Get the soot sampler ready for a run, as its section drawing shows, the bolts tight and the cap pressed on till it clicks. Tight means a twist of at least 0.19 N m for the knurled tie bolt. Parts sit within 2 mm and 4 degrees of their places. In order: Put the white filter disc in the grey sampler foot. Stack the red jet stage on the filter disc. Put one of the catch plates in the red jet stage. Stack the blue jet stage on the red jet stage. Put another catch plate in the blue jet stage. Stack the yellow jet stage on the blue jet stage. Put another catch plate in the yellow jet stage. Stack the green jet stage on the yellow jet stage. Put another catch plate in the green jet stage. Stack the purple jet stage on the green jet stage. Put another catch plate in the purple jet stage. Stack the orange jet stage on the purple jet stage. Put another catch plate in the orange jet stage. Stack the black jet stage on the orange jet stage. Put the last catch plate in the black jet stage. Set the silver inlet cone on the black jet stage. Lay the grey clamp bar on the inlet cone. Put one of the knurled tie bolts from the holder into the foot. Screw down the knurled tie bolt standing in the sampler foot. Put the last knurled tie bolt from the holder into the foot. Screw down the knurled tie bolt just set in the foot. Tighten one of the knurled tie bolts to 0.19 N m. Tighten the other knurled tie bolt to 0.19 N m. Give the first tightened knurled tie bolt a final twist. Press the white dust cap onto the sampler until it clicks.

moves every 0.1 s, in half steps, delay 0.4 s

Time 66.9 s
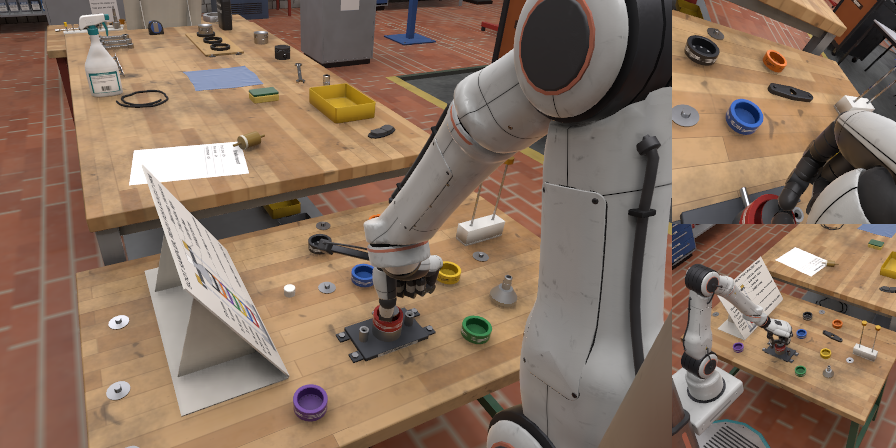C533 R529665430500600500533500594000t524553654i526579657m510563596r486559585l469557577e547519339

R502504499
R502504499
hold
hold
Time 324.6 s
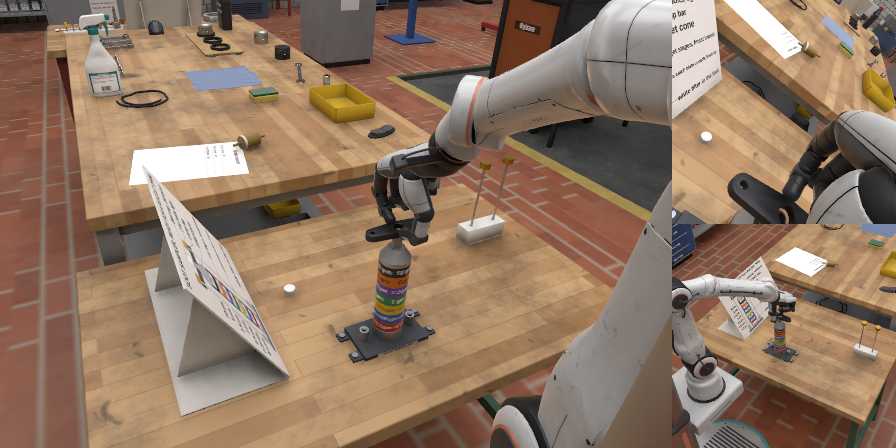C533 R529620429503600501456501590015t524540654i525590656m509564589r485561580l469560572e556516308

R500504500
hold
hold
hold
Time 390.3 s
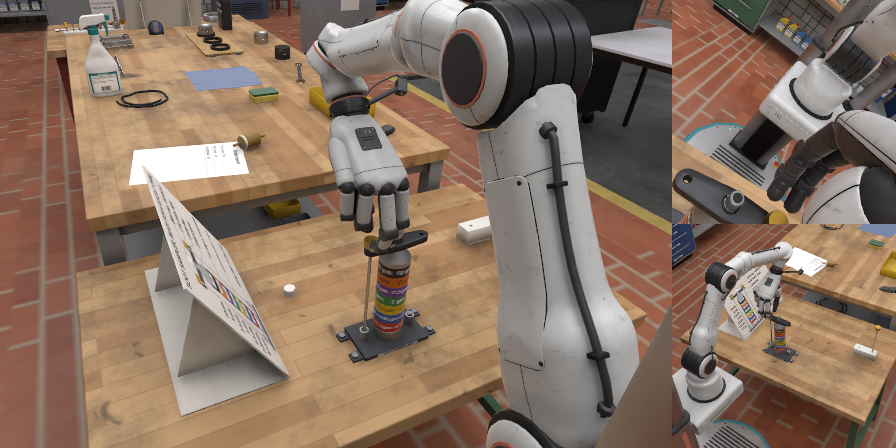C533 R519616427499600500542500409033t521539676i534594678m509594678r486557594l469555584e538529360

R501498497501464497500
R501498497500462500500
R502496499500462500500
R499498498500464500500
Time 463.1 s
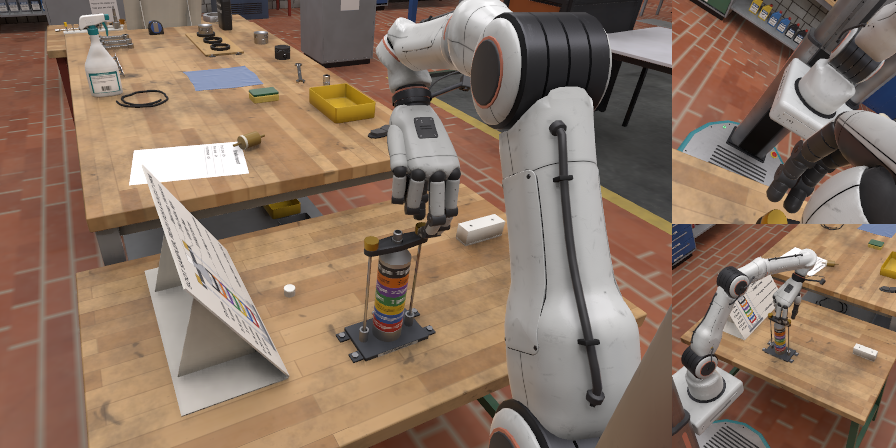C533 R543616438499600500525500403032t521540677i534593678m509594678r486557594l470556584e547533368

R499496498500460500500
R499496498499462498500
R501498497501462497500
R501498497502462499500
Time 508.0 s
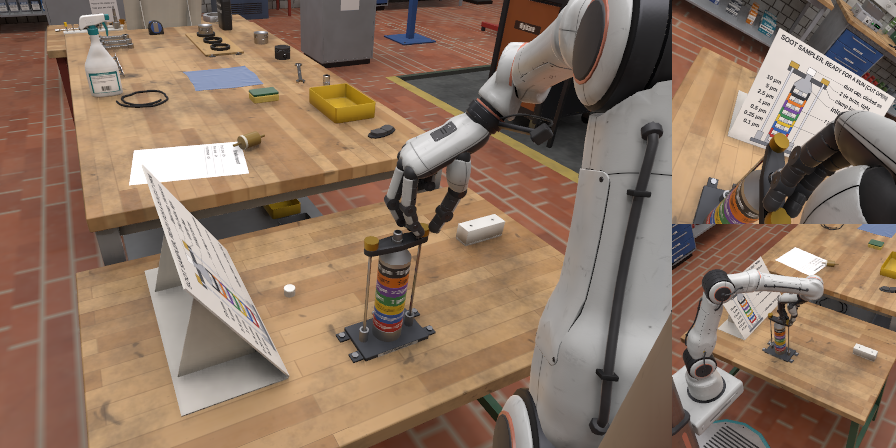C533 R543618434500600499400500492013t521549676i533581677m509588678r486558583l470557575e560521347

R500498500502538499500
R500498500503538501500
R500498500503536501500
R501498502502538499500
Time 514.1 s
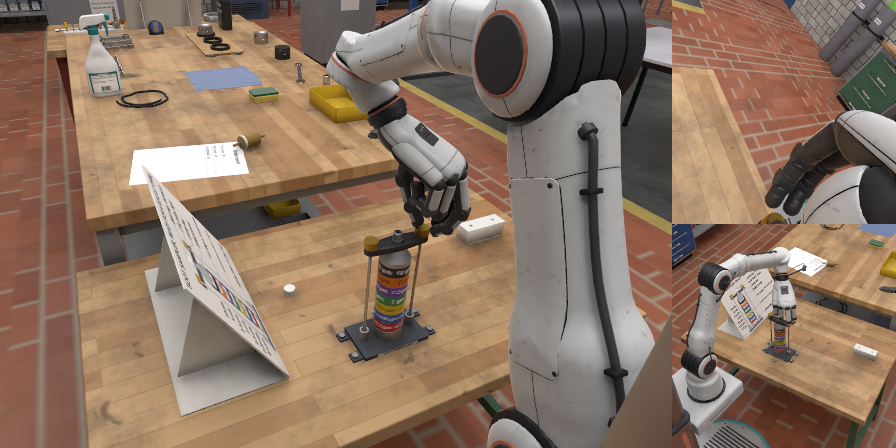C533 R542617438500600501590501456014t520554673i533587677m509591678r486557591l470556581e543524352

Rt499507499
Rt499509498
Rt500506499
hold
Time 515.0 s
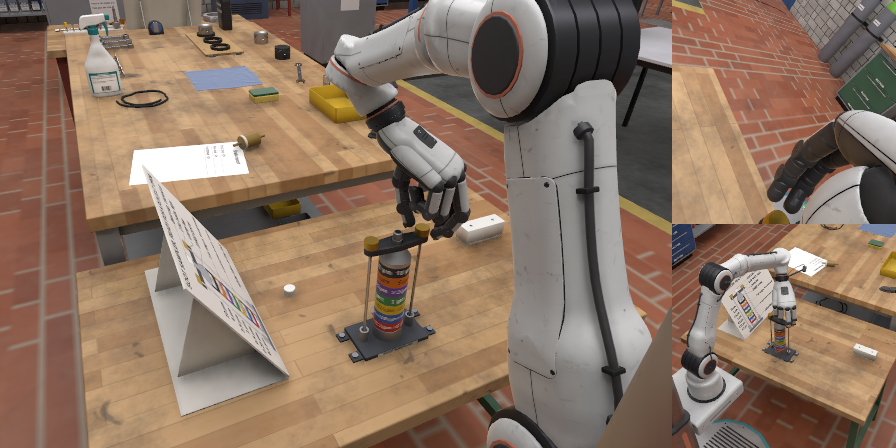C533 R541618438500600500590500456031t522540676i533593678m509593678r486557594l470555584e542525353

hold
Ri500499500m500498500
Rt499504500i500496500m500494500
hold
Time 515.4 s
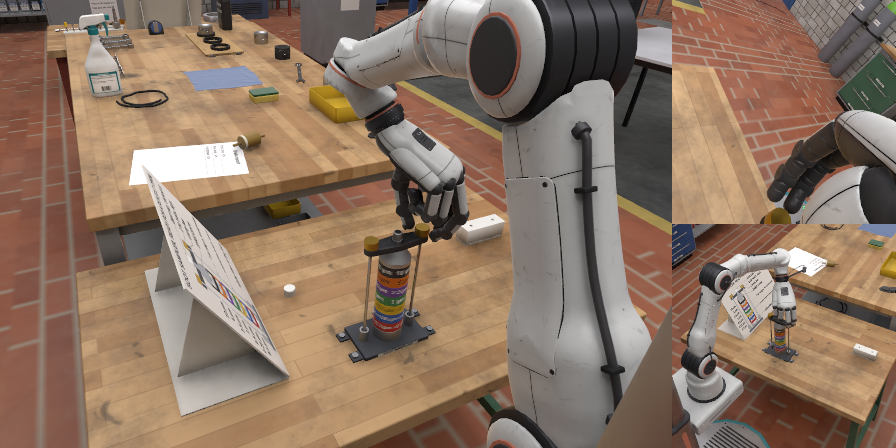C533 R541619438500600500590500457031t522540676i533593678m509593678r486557594l470555584e542525353

Rt500504500i500496500m500494500
Rt500504500i500496500m500494499
Rt500504500i500496500m500499499
Rt500499500i500496500
Ri500495500
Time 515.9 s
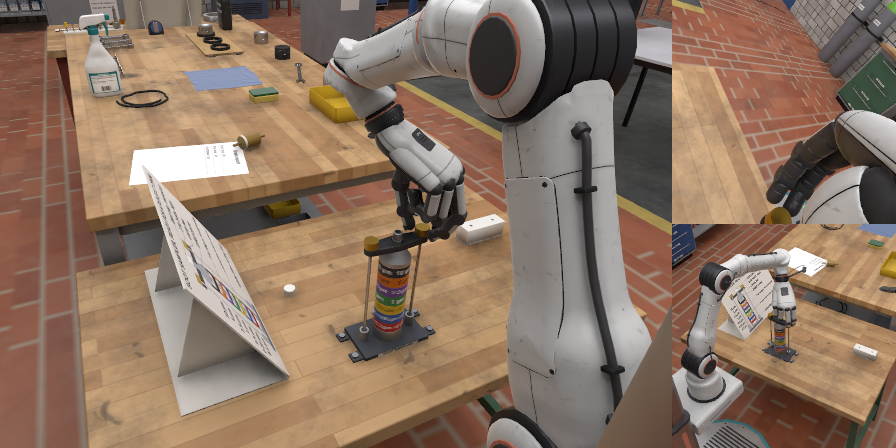C533 R541619438500600500590500456024t521543676i533590678m509588678r486557594l470555584e542525353

Ri500495500
Rt500503499i500499499
Rt501514497i499495498m500494498r500500497l500500498
Rt502523493i498491496m499490496r500500496l501501496
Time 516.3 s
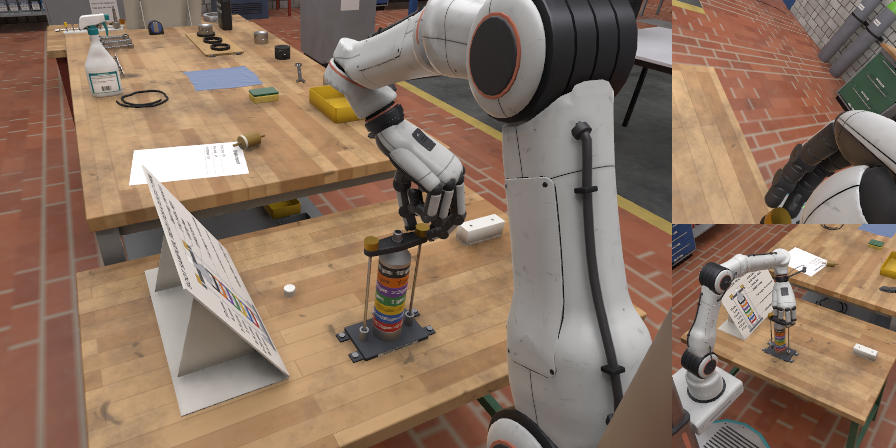C533 R541619438500600500590500457020t521545677i533585678m509587678r486557594l470555584e542525353

R501500497500504500500t502520494i498491497r500500496
R501498497500508500500m499490496r500500496l501501496
R501498497500514500500t502519494i498491497m500490496r500500496l501501497
R503498496501518502500r500500496l501501497
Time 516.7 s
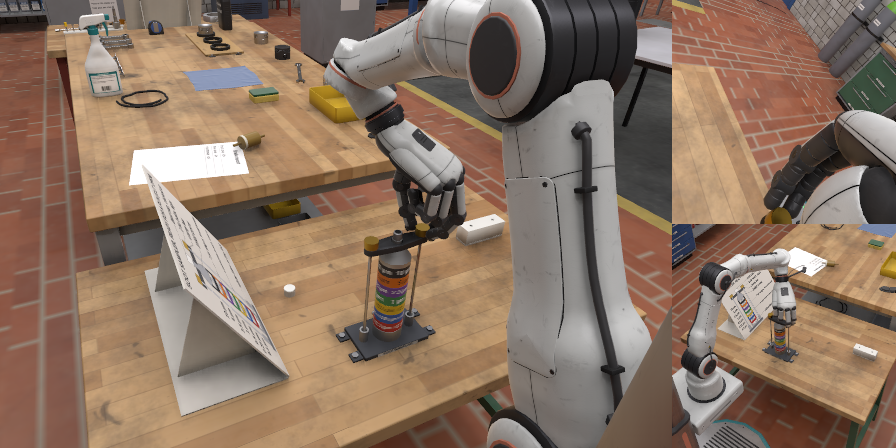C533 R541619438500600500590500457017t521546676i534583678m509587678r486557592l470556583e542525353

R503498496501522502500t501518494r500501496l500501497
R503498496500522500500r500501496l500500497
R502498499498522501500t501520494r500501496l500501497
R501498497500520500500t501523493i498490497m499489496r499501496l500501497
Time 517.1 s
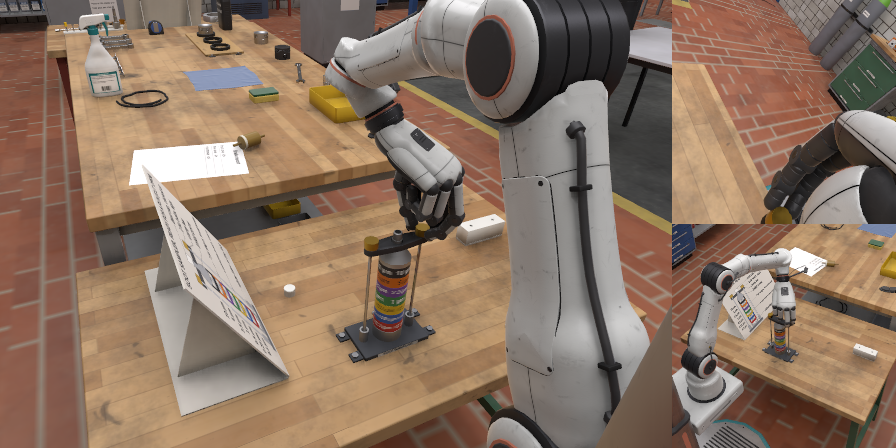C533 R541620438500600500586500450015t522548676i533582677m509586677r486557587l470557578e542526355

R501498497500520500500t501520494i499491497m499490496
R503498496500522500500r499502498l499501498
R503498496501522502500t501521493i498490496m500489495
R503498496501522502500t502524492m500488495r500502499
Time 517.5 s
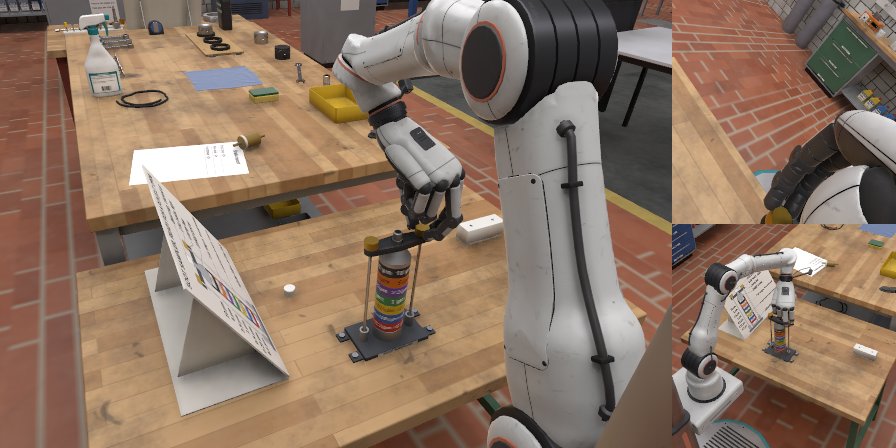C533 R541619438500600500577500436015t522547676i533582677m509586677r486558582l470558574e542528358

R501498497498522501500t502526491i497489496m500487494r500502499
R501498497498520501500l501500500
R501498497500520500500i498489496
R501498497500522500500t501524492i498490497m500488495
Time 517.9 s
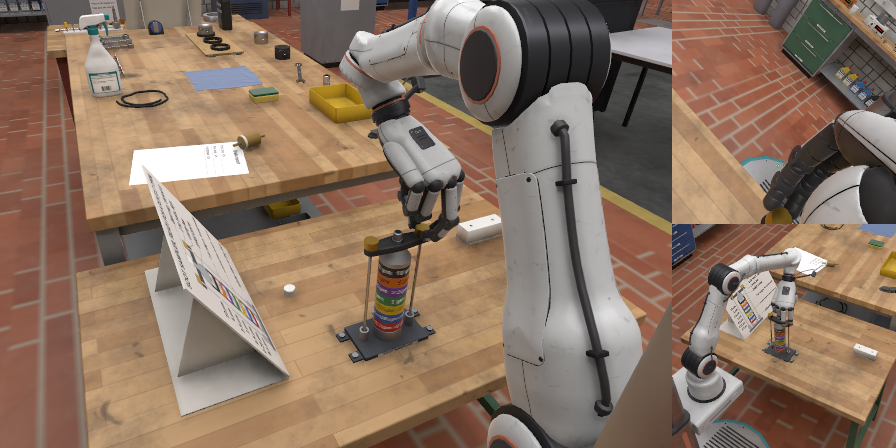C533 R542619438500600500566500425014t522548676i534581677m508586678r485560580l468559572e543529361

R501498497500522500500t502526491i498489496m499487494
R503498496501522502500t501521493i498492497m499489495
R501498497501518502500t501518494i498493497m500490496
R501498497500512500500t501521493i498492497m500489495
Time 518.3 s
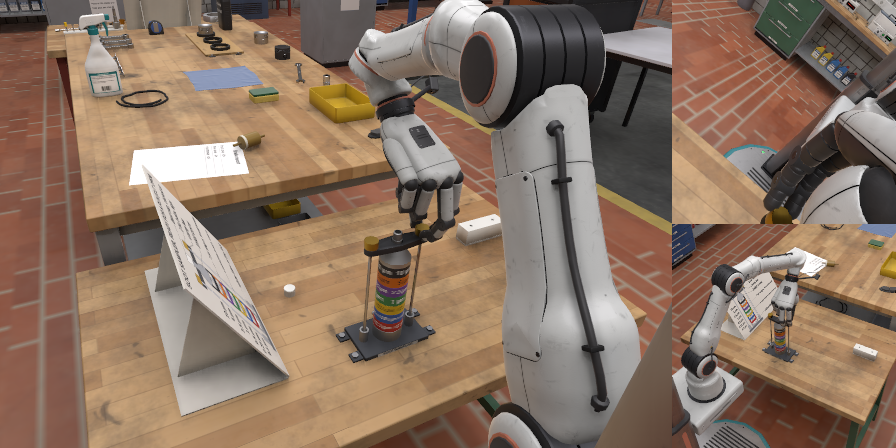C533 R542619438500600500553500415014t522548676i534581677m509586678r486561579l469559572e543531364

R501498497500506500500
Rt500518494i499493498m500490496
hold
hold
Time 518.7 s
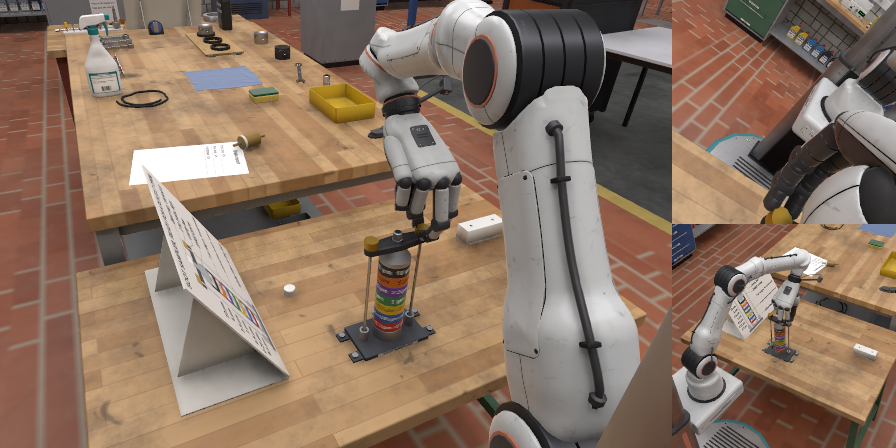C533 R542619438500600500540500408014t521548676i533581677m509586678r486561579l469559572e545532366

Rt500511497i499496499m500494498
Rt500502500i500499500m500499500
Rt500499500i500501500m500501500
Rt500499500i500502500m500502500
Rt500499499i499503499m500502499
Rt500498500i500503500m500502500
Rt500494500i500509500m500506500r500498503l501498503
R501498497m500505500r500496505l500498505
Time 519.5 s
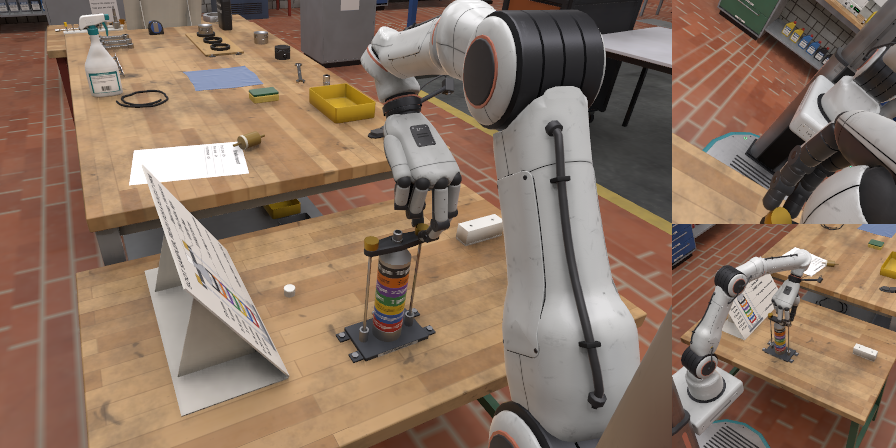C533 R542619438500600500538500408018t522546677i534582678m509587678r486561579l469559572e545532366

Rt500497500m500502500r500497510l501497508
Rl501498507
Rm500499500r500499505l501500504
Rr500500503l501500502
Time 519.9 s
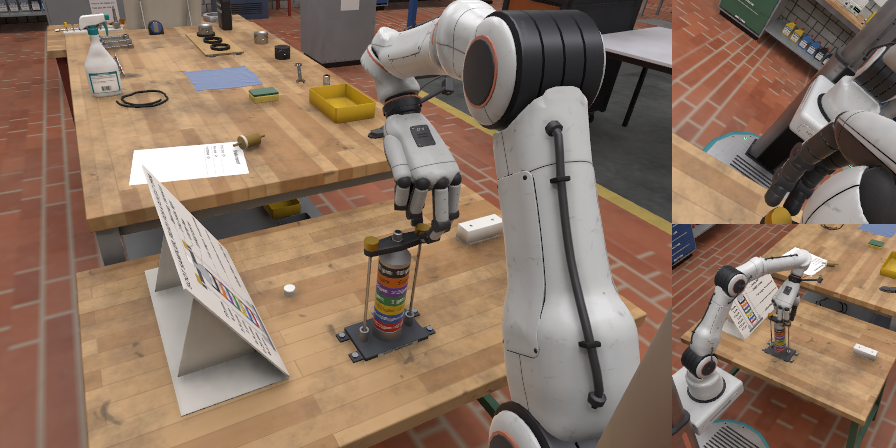C533 R542619438500600500538500408027t521542676i534589678m509592678r486560581l469558574e545532366

Rr500500503l500500503
Rr500500503
hold
R502498499500498500500r500500501l501500501
R502496499500490500500r500500501
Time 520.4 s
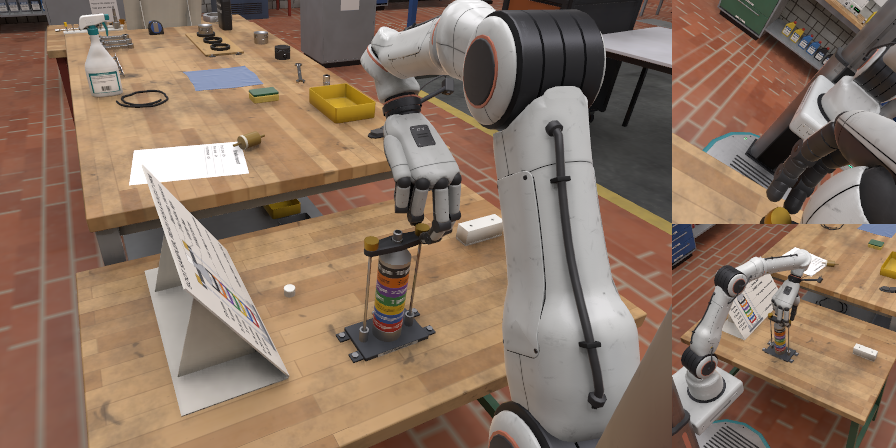C533 R542619438500600500538500408031t521540676i534592678m509592678r486557590l470556581e545532366

R501494497500482500500
R499492498500472500500
R499492498500464500500
R499490498500462500500
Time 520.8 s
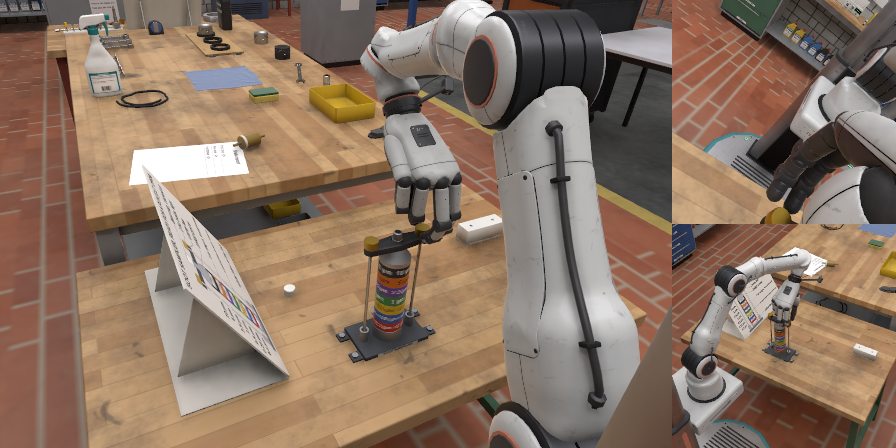C533 R542619438500600500540500408031t521540676i534592678m509592678r486557593l470556584e545532366

R501490497502462499500
R499490498502462499500
R499492498500462500500
R500492500500462500500
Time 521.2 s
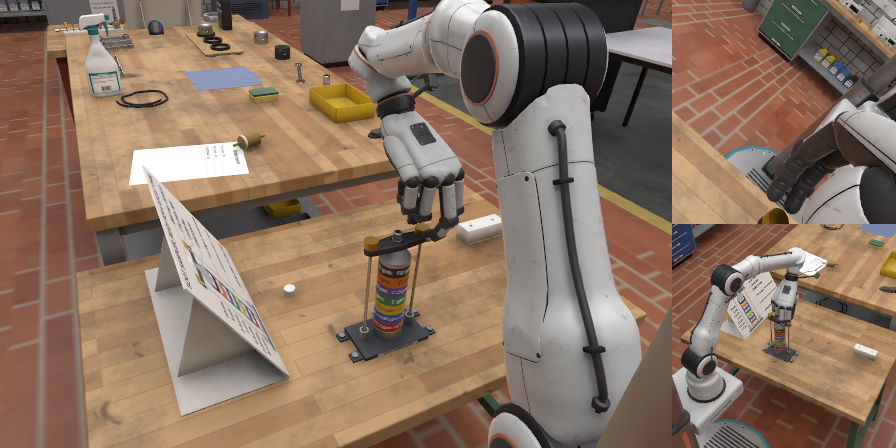C533 R542618438499600499559500420031t521540676i534592678m509592678r486557594l470556584e543531363

R500492500500464500500
R499494498502464499500
R501496497502462499500
R500496496500462500500
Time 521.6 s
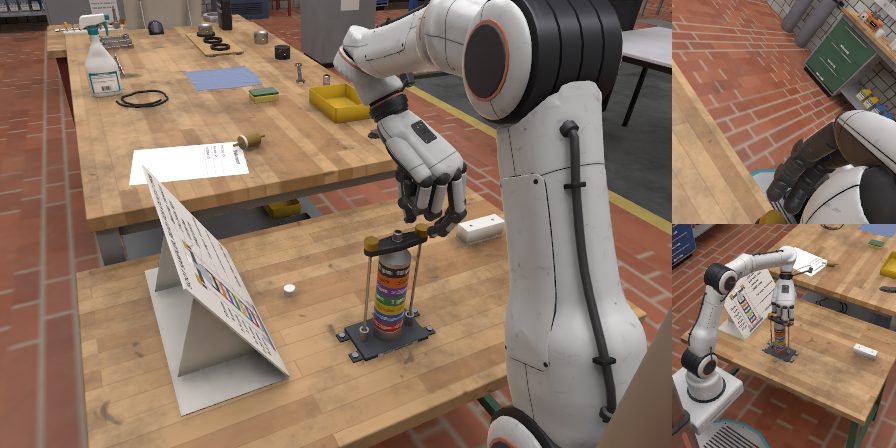C533 R541616438499600499580500440031t521540676i534593678m509592678r486557594l470556584e542527358

R501496497500462500500
R501498497502464499500
R501498497502464499500
R501498497502462499500
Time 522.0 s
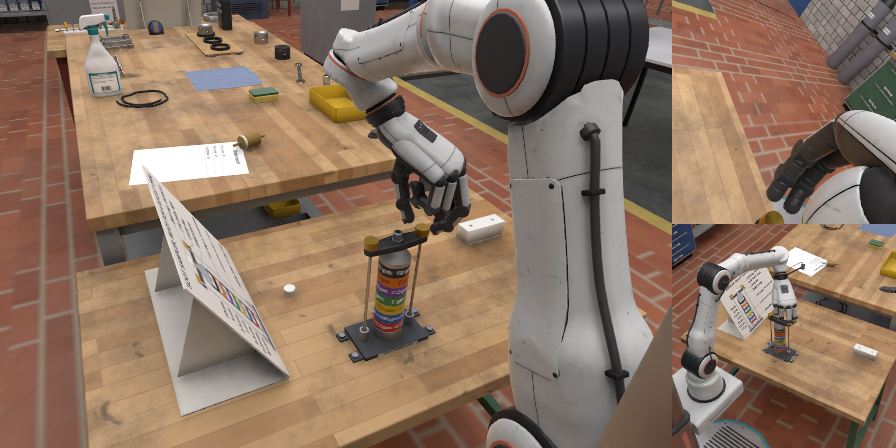C533 R541616438499600499594500465031t521540676i534593678m509592678r486557594l470556584e543524351

R501496497500462500500
R501496497500462500500
R501498497502464499500
R501498497503464501500
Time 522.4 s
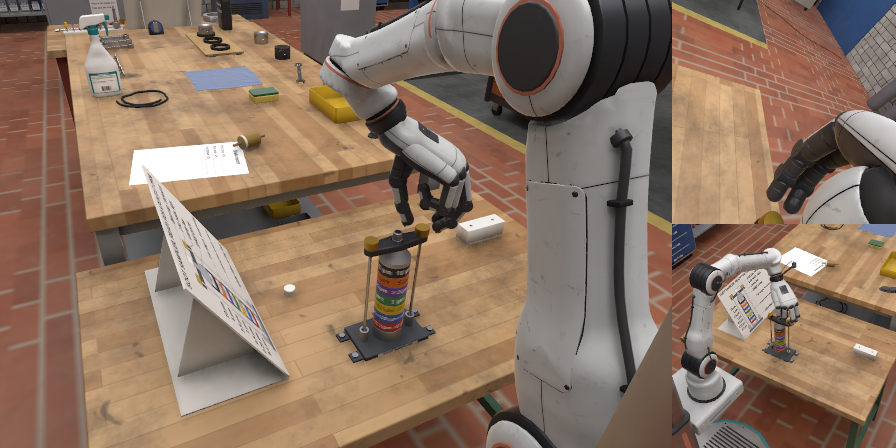C533 R540616438500600499600500493031t521540676i534593678m509592678r486557594l470556584e544521344

R501498497501462502500
R501498497500462500500
R501498497502464499500
R501496497503464501500
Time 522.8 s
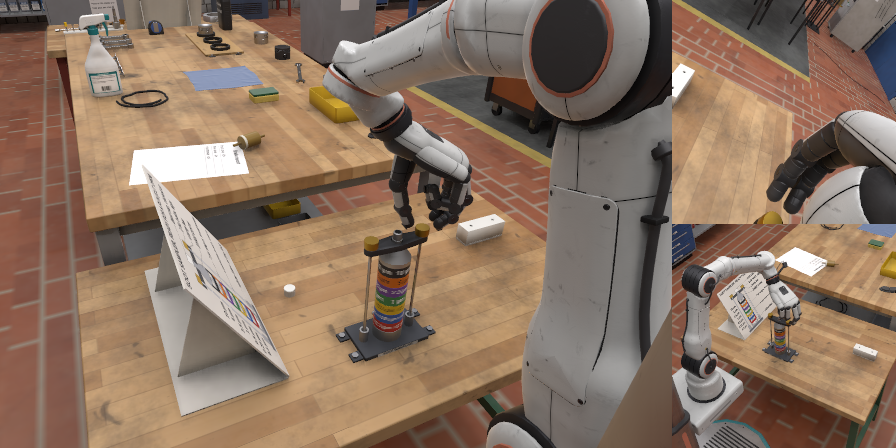C533 R539616437500600499598500521031t521540676i534593678m509592678r486557594l470556584e547518336

R501496497501464502500
R501498497501464502500
R501498497503462501500
R501498497503462501500
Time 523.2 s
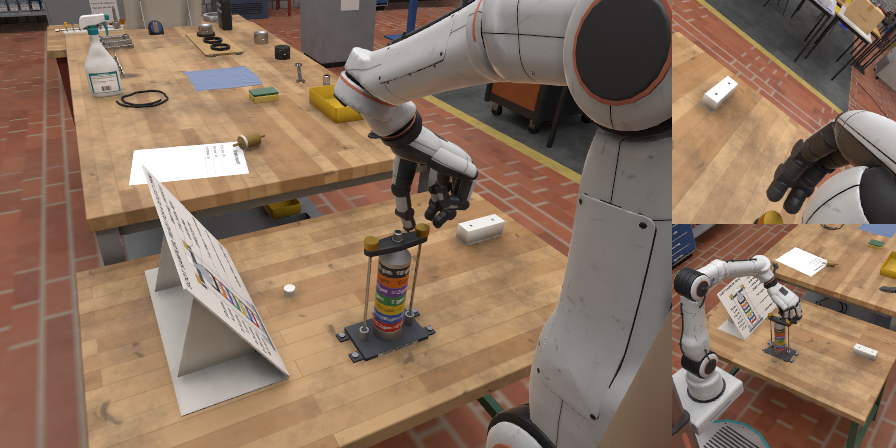C533 R539616436501600499588500548031t521540676i534593678m509592678r486557594l470556584e551517327

R503496496500462500500
R501498497500462500500
R502498499501464502500
R502498499501464502500
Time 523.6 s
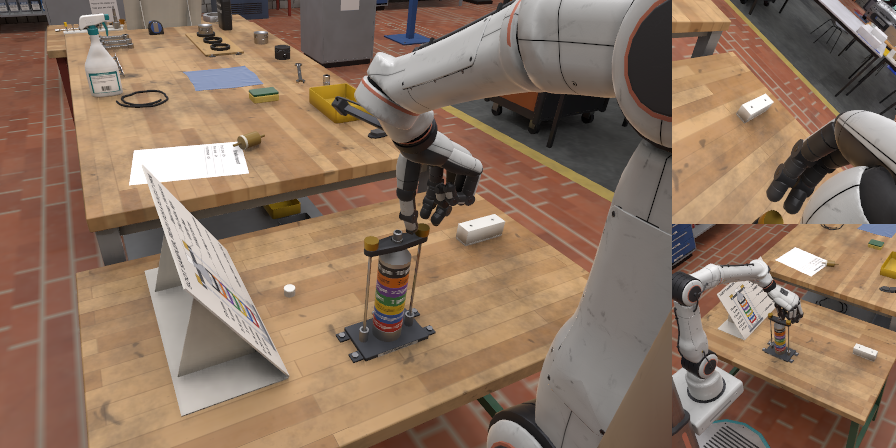C533 R539615436500600499570500571031t521540676i534593678m509592678r486557594l470556584e554516319

R501498497501462502500
R501498497503462501500
R501498497501464502500
R501498497501464502500
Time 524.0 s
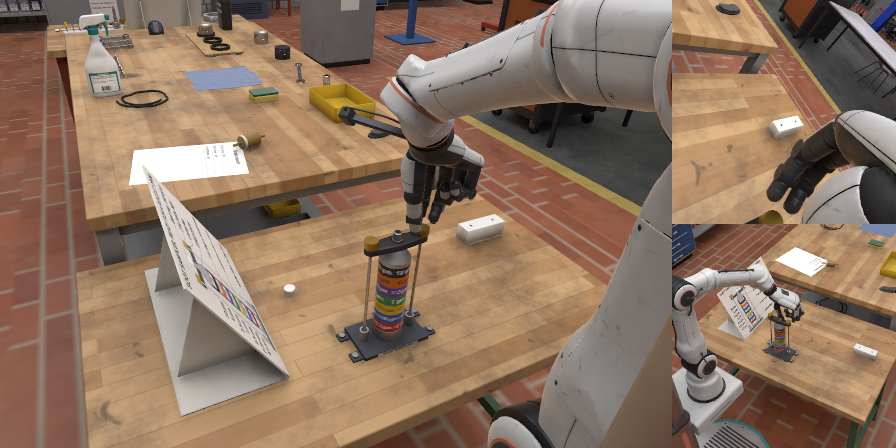C533 R539615435501600499548501588031t521540676i534593678m509592678r486557594l470556584e557516312

R502498499501464502500
R504498498501462502500
R504498498501464502500
R502498499501464502500
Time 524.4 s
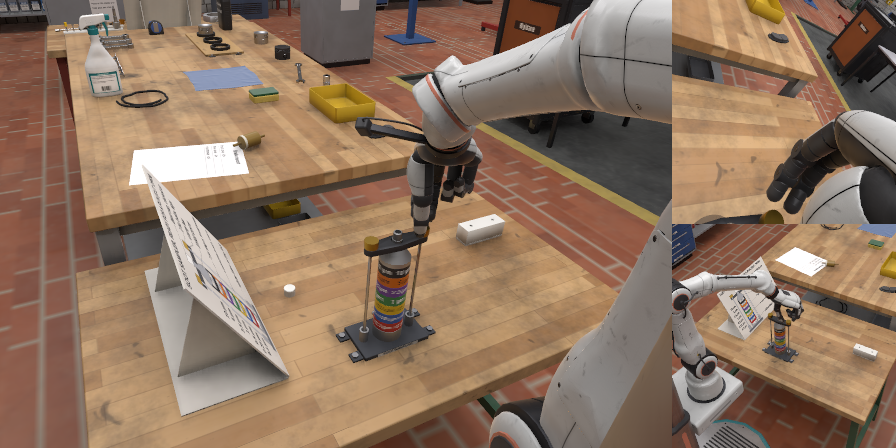C533 R539615434501600499521501598031t521540676i534593678m509592678r486557594l470556584e557516307

R502498499498462501500
R502500499498462501500
R502498499499464503500
R502498499500464504500
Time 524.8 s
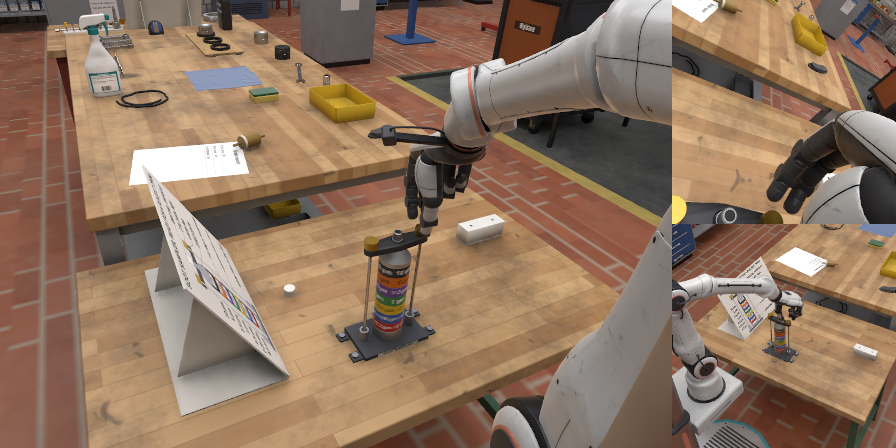C533 R539615434501600500492500600031t521540676i534593678m509592678r486557594l470556584e557516305

R500498500499462503500
R499500498499462503500
R502500499499462503500
R502500499498462501500
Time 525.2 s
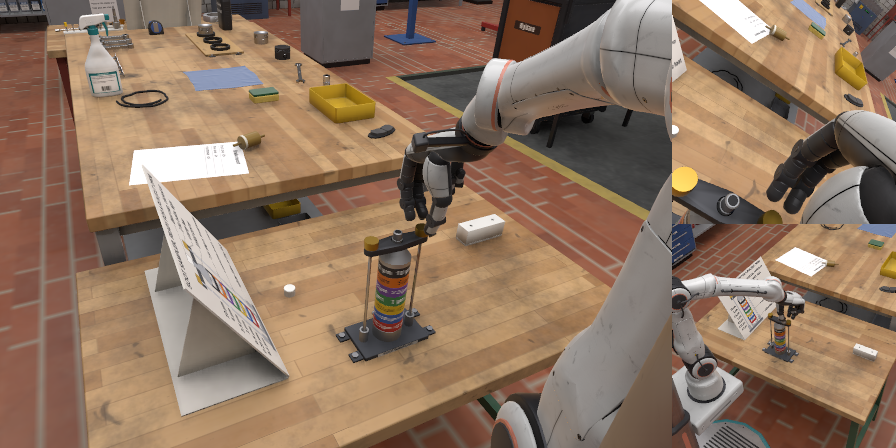C533 R540615433501600500465500594031t521540676i534593678m509592678r486557594l470556584e555516308

R502498499498462501500
R502498499498464501500
R502500499498464501500
R502500499498462501500
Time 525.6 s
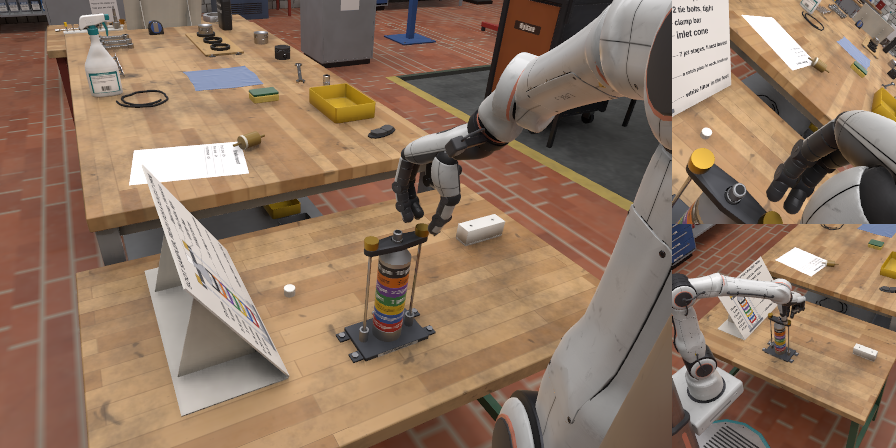C533 R541615433501600501439500579031t521540676i534593678m509592678r486557594l470556584e555516314

R502500499498462501500
R502500499498462501500
R502500499496464502500
R502502499496464502500
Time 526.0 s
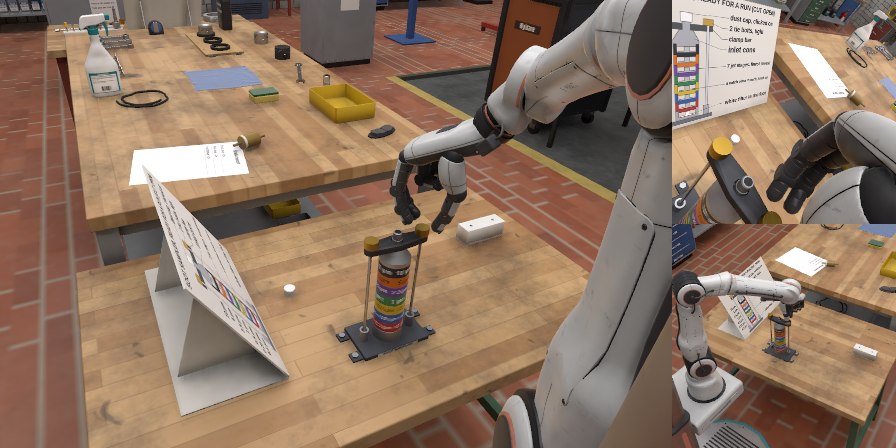C533 R541615433501600501419500559031t521540676i534593678m509592678r486557594l470556584e556516322

R502506499498462501500
R502508499497462499500
R502506499497464499500
R502506499497464499500
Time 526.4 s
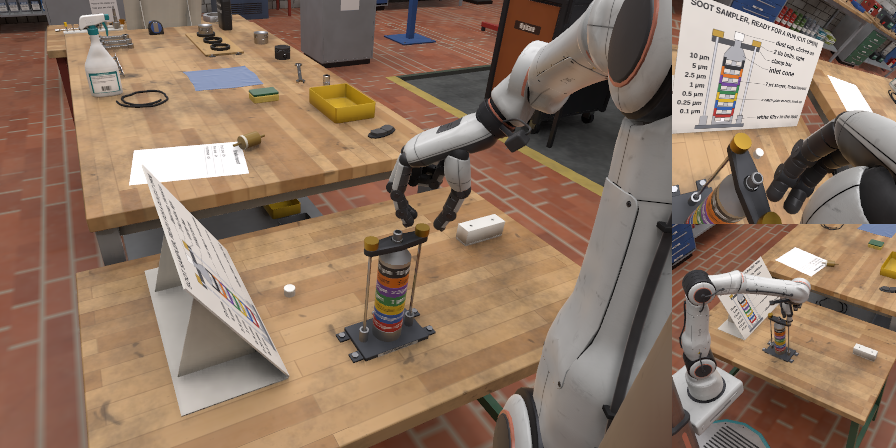C533 R542615433500600501406500534031t521540676i534593678m509592678r486557594l470556584e558517331

R501506497498464501500
R499508498498462501500
R500506500497466499500
R502506499497472499500
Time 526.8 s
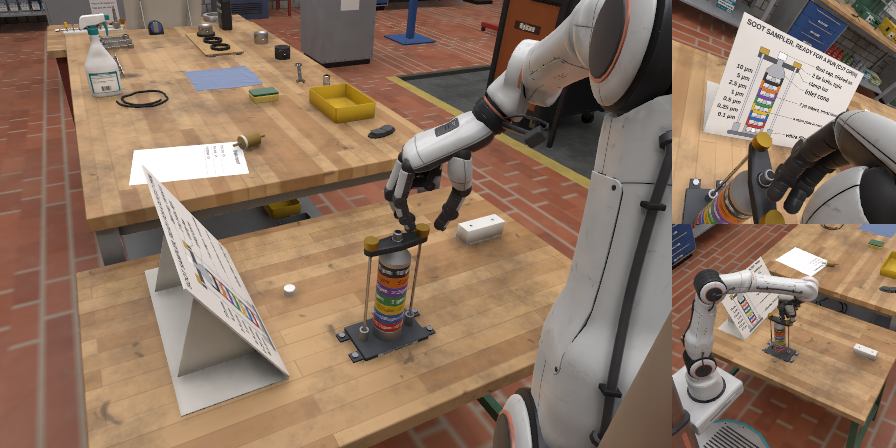C533 R543616434500600501400500506031t521540676i534593678m509592678r486557594l470556584e559519340

R502502499499482498500
hold
hold
hold
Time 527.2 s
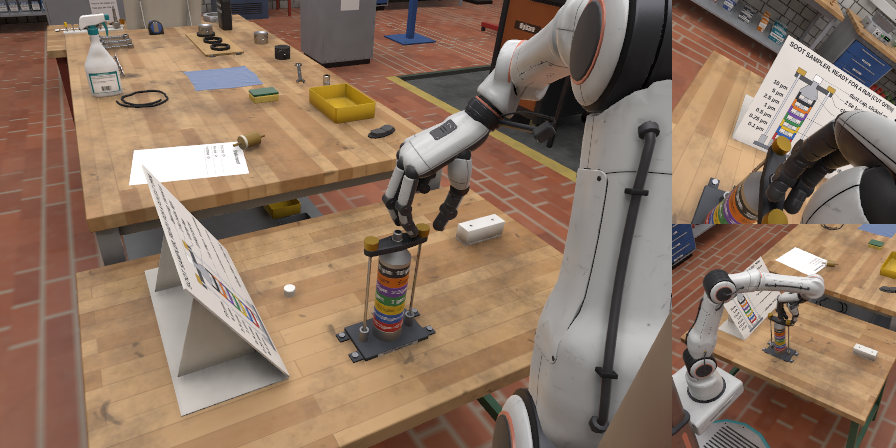C533 R543618434500600501402500479031t521540676i534593678m509592678r486557594l470556584e560522348

R501500497t500501500m500499500
Rt500504500i500497500m500495500
hold
Rt500504500i500496500m500495500
Rt500504500i500496500m500500499
Rm500500499
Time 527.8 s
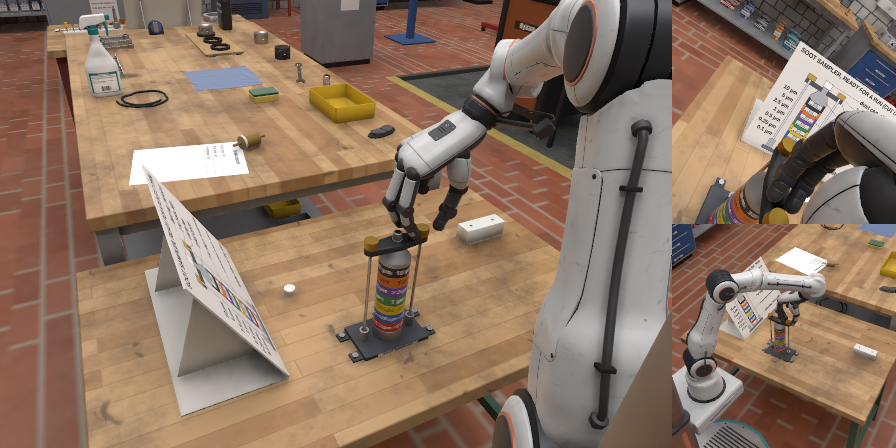C533 R543618434500600501403500474031t521540676i534593678m509592678r486557594l470556584e560523351

Rt500504500i500496500
Rt500499500i500496500m500501500
Ri500496500
Ri500496500
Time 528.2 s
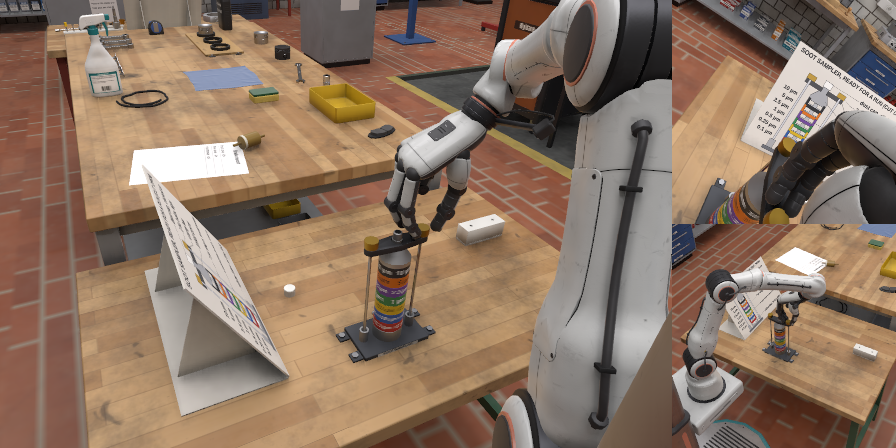C533 R543618434500600500403500474022t522545676i534588678m509588678r486557594l470556584e560523351

Rt500502500i499500500m500499500
Rt500507498i499499499m500497499r500500498l500500498
Rt501511497i499497498m500495498r500500496l500500496
Rt500508498i499497499m500497499r500500496l501500496
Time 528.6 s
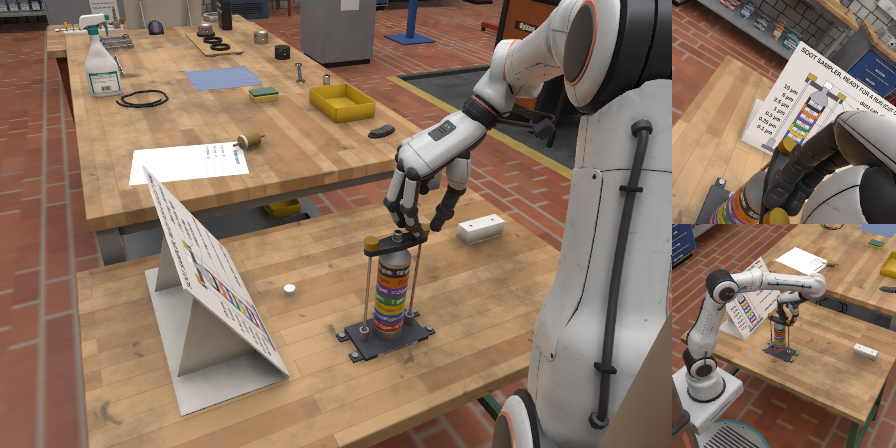C533 R543618434500600500403500474020t522546677i534584678m509590678r486557594l470556584e560523351

R499498498500506500500r500500496l501501496
R499498498500514500500r500500496l501501496
R499498498500524500500r500501496
R499498498501532502500t501507498i500497499m500497499r500501496l500501497
R499498498501536502500t501508498i500496499m499496499r500501496l500501497
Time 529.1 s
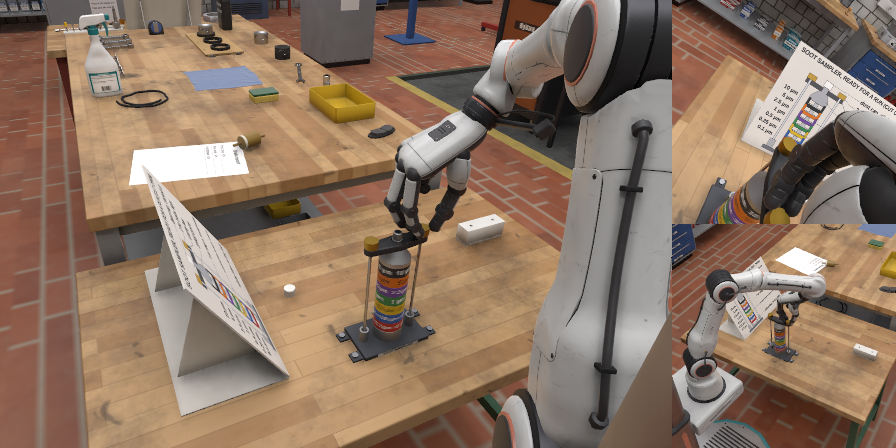C533 R543618434500600501403500474016t522548676i534583677m509589677r486557590l470556581e560523351

R499498498501538502500t501509498m499495499r500501496l500501497
R497500499502538499500t501510497i499495498m499495498r500501496l500501497
R499500498502538499500
R499500498503538501500t501511497m500495498r499502498l500501498
